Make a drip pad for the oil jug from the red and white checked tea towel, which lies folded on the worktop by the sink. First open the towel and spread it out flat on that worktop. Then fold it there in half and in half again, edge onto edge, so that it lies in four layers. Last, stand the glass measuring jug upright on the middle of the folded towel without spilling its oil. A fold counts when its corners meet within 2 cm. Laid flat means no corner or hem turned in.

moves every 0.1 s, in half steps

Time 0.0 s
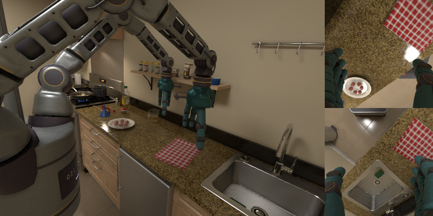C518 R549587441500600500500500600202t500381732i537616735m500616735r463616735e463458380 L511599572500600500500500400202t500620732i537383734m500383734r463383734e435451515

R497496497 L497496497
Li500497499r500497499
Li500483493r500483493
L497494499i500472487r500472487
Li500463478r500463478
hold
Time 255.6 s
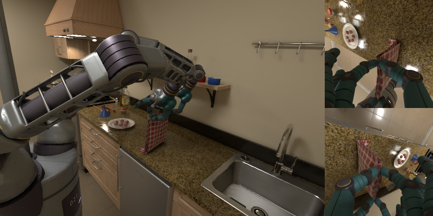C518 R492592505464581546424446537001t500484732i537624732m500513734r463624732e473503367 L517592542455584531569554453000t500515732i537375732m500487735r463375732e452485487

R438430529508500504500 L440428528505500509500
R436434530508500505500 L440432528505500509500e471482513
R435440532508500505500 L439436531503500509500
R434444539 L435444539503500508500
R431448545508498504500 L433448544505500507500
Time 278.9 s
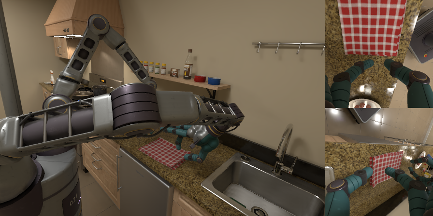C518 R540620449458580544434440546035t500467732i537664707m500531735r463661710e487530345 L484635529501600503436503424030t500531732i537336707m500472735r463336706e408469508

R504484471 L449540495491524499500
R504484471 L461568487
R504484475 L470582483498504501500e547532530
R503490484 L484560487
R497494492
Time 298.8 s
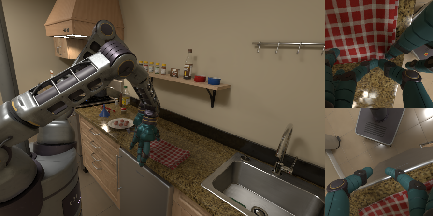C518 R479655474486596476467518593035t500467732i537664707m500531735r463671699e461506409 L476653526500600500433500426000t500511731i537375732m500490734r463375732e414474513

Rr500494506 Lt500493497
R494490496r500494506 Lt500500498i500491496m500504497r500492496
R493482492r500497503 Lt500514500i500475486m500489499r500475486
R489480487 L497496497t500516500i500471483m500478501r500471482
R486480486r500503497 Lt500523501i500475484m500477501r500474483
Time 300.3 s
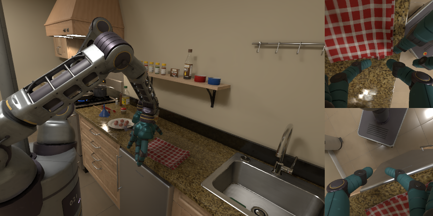C518 R477649467486596476467518593035t500467732i537664707m500531735r463661709e459499403 L473648525500600500433500426044t500537732i537336707m500465734r463336707e410471511

R498490488 L490444519
R498490488 L487440524
R498490488 L483444523500500500500
R498492488 L483456517
R497494491 L486472509
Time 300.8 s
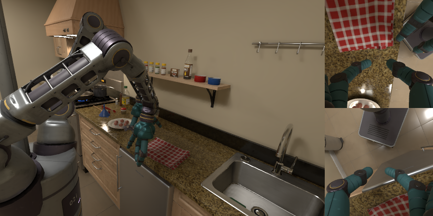C518 R476648464486596476467518593035t500467732i537664707m500531735r463661709e458497401 L471636531501600500432500426044t500537732i537336707m500465734r463336707e399466508

hold
hold
hold
hold
R497496514
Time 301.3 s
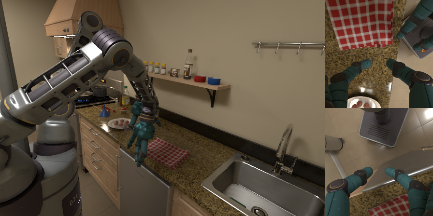C518 R476648464486596476467518593035t500467732i537664707m500531735r463661709e458497401 L470635531500600500433500426044t500537732i537336707m500465734r463336707e398466507

R495496532
R493496545
R495498544
R498502541
R497508539
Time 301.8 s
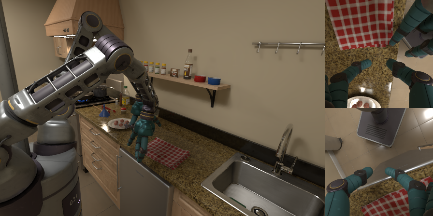C518 R476648474486596476467519593035t500467732i537664707m500531735r463661709e458502408 L470635532500600500432500426044t500537732i537336707m500465734r463336707e398466507

R499512539
R500514536
R499508522
hold
R497496497
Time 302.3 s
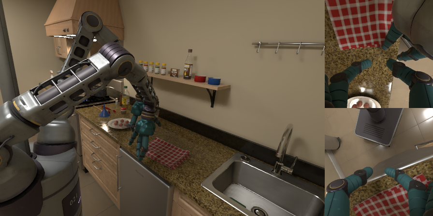C518 R476651481486596475467519593035t500467732i537664707m500531735r463661709e458507414 L470635532500600500433500426044t500537732i537336707m500465734r463336707e398466507

hold
hold
R498504501 L493498511
R498510501 L487496522
R497512499 L483496530
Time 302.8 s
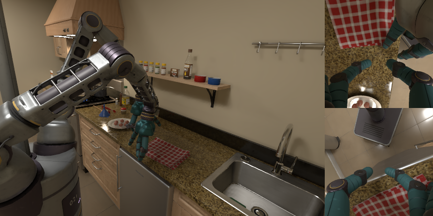C518 R476652481486596476467518593035t500467732i537664707m500531735r463661709e458507414 L469635534500600500432500426044t500537732i537336707m500465734r463336707e397466508

R497512499 L485496529
R497510497 L484496527
R498510494 L484496527
R495504493r500505496 L485496529
R492502490r500505495 L486496526
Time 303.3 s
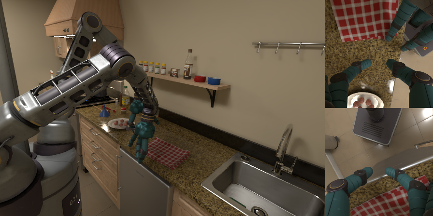C518 R476655481486596477467517593035t500467732i537664707m500531735r463663708e459508414 L466635541500600499432500426044t500537732i537336707m500465734r463336707e396466509

R490498489r500503497 L489496517
R489498487r500501499 L494496507
R488496485r500499500
R488496485r500498502 L499496496
R488496485r500498502
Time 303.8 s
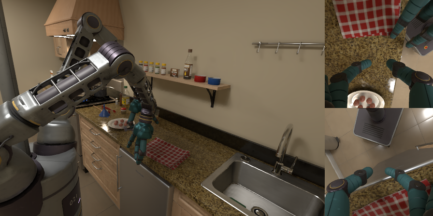C518 R473655479486596476467518593035t500467732i537664707m500531735r463666705e458506413 L465635544500600500433500426044t500537732i537336707m500465734r463336707e396466509

R489496487r500498502
R493496492
Rr500498502
hold
Rr500498502
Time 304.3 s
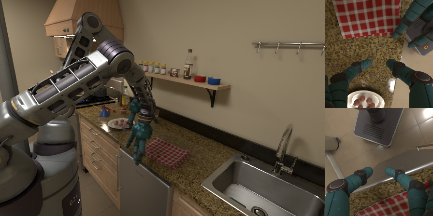C518 R472655477486596476467518593035t500467732i537664707m500531735r463665706e458505412 L465635544500600500433500426044t500537732i537336707m500465734r463336707e396466509

hold
R499498496 L503494501
R501498491497500499500 L512494504
R504498488 L520492508
R506498487 L522492507
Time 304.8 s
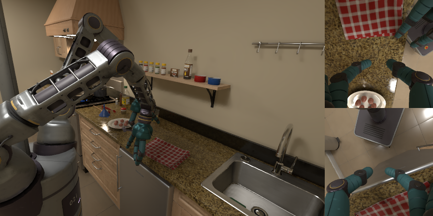C518 R473655476486596476467518593035t500467732i537664707m500531735r463664706e458504411 L468634545500600500433500426044t500537732i537336707m500465734r463336707e398467510

R508498486 L522492509
R506498487 L522492509
R507498489 L522490509
R507496489 L522490509
R507496489 L522492509
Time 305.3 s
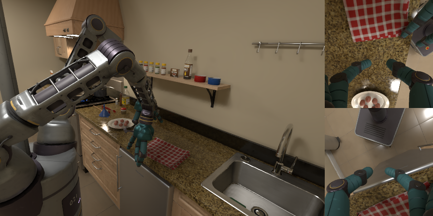C518 R475655473486596476467518593035t500467732i537664707m500531735r463664706e459504409 L474633548500600500433499426044t500537732i537336707m500465734r463336707e401468511

R506496487 L522492509
R503496490 L517492506
hold
hold
hold
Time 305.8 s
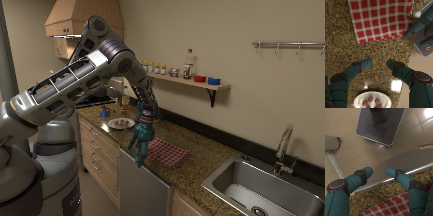C518 R476655472486596476467518593035t500467732i537664707m500531735r463664706e459504408 L477632549500600500433500426044t500537732i537336707m500465734r463336707e403470512

hold
R497480497
R494462496
R490452491
R487456483r500501499
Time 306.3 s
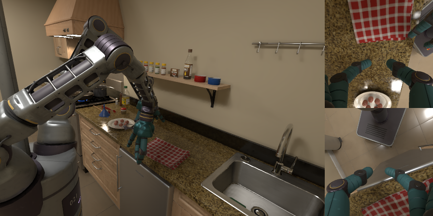C518 R475648471487596476467519593035t500467732i537664707m500531735r463663708e458500407 L477632549500600500432500426044t500537732i537336707m500465734r463336707e403469512

R500468472
R515480467
R523488459
R523490459
R523490459
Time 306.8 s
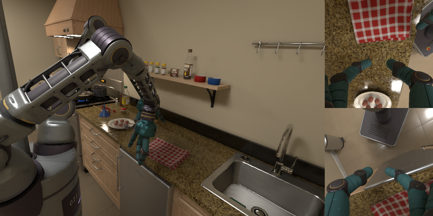C518 R479645463487596476467519593035t500467732i537664707m500531735r463664707e458496400 L477632549500600500433500426044t500537732i537336707m500465734r463336707e403470512

R524488461
R523488459
R523490459
R522490460
R520490463
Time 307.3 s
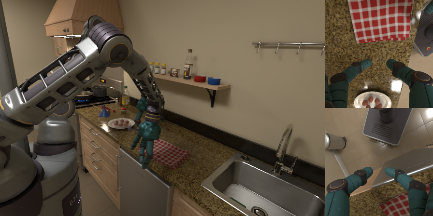C518 R485643453486596476467519593035t500467732i537664707m500531735r463664707e459494392 L477632549500600500432500426044t500537732i537336707m500465734r463336707e403469512

R514492474
hold
hold
hold
R508494488 L498500482500478500500t500495500m500504500
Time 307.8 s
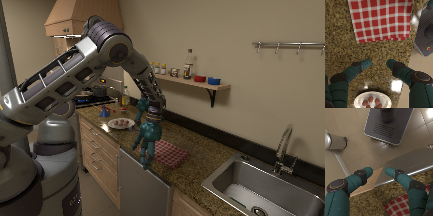C518 R487642451486596476467519593035t500467732i537664707m500531735r463664707e460493390 L477632549500600500433500426044t500537732i537336707m500465734r463336707e403469512

R520492478 L495506463500458500500
R526490471 L495508453502446499500m500505500
R525490469 L495506453502446499500t500501500m500500501
R524490472 L496506455500448500500t500498499i500502502m500504499r500502502
R525492474 L494508455499448498500t500498500i500499500m500502500r500499500
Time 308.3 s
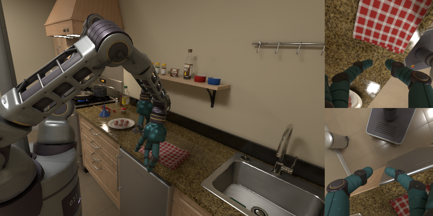C518 R493641445486596476467519593035t500467732i537664707m500531735r463664707e461493386 L476635538500600500474500403035t500533731i537337707m500470734r463337707e404468509

R525492474 L494510455499448498500i500501501m500504499r500501501
R524492472 L494508455499448498500t500495499i500506505m500507498r500506505
R524490472 L496506455500450500500t500499500i500501500m500501500r500500499
R524492472 L496506455500450500500t500498500i500497497m500503500r500496496
R524492472 L496508455497448499500t500501501i500492493m500497502r500489490
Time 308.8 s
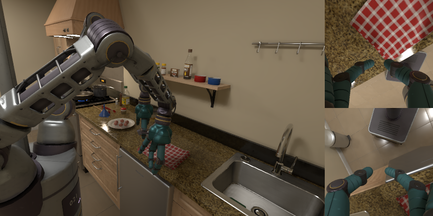C518 R500639438486596476467519593035t500467732i537664707m500531735r463664707e463493382 L475638528500600501521501402027t500530731i537343713m500474734r463343713e405467506

R524492472 L494512455497448499500i500492493m500498501
R523490475 L494514453499448498500r500494494
R523490475 L492520450500448500500i500495495r500495495e520504497
R521492475 L494528443500448500500m500499500
R520492478 L493536441499450498500i500496496r500496496
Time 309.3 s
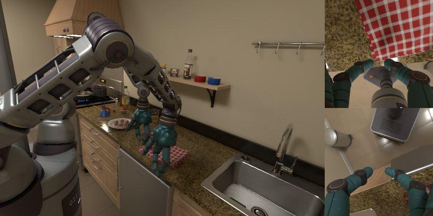C518 R506638432486596476467519593035t500467732i537664707m500531735r463664707e464493378 L474644515499600500564501423030t500531732i537340710m500472735r463340710e409467504

R517492481 L493538441499454498500i500494495r500496496
R514492480 L492538450499460498500
R511494483 L495538468499476498500i500496496r500496496
R510496486 L496534484i500500499r500496496
R505496492 L497520497i500501501r500496496
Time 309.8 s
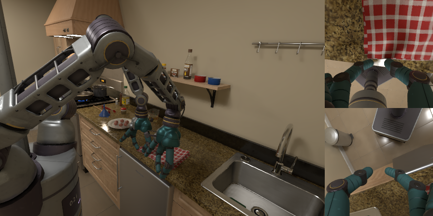C518 R510637428486596476467519593035t500467732i537664707m500531735r463664707e464493375 L474655507500600500580500440031t500531732i537336707m500472735r463343713e419469500

Lr500496496
L497496499500500500500r500492493
hold
hold
L499502503500504500500r500494495
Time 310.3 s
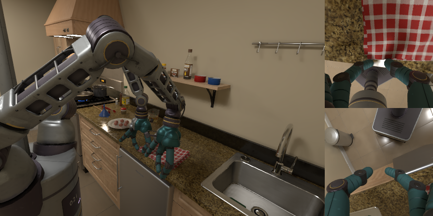C518 R510637428486596475467519593035t500467732i537664707m500531735r463664707e464493375 L474655507500600500580500440031t500531732i537336707m500472735r463339709e421470501

L498506507500506500500
L496506508r500498498
hold
R499496496
hold
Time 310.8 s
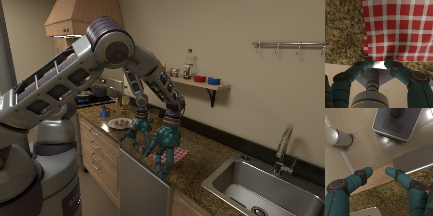C518 R510637428486596475467519593035t500467732i537664707m500531735r463664707e464493375 L473657509500600500579500438031t500531732i537336707m500472735r463336707e422471502

hold
L499498498
hold
L499500498
L497502497
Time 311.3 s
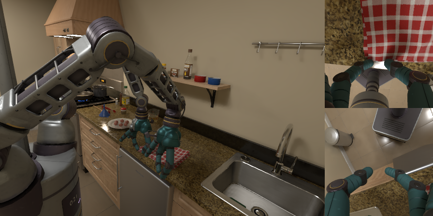C518 R510637428486596475467519593035t500467732i537664707m500531735r463664707e464493375 L474657509500600500579500438031t500531732i537336707m500472735r463336707e422471502

hold
hold
Lt500497500m500503500
Lt500495500m500505500
hold
Lt500495500m500505500
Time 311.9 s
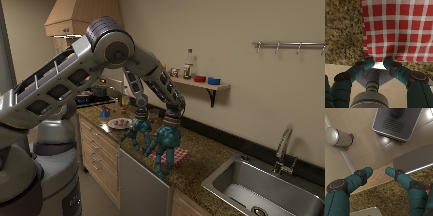C518 R510637428486596475467519593035t500467732i537664707m500531735r463664707e464493375 L474657508500600500579500438024t500527732i537336707m500475734r463336707e422471502

L497502499t500495500m500505500
Lt500495500
L497500499t500499500m500505500
Lt500501500m500505500
Lm500505500
